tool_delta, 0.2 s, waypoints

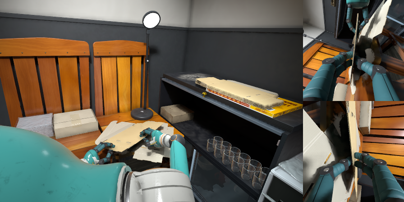R -16 533 799, -66 35 66, -26 -94 24, 0, tips 0 -9 144, 12 8 146, -12 8 145. L -173 542 700, 57 1 82, 25 95 -18, 0, tips 0 7 145, 12 -6 146, -12 -6 147. Base. Camera 626, 2 37 93, 100 -5 0

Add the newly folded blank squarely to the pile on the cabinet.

R500500500t500519489i500485493m500486493 L500500500500500500500t500484491i500511495m500515493 B500500500
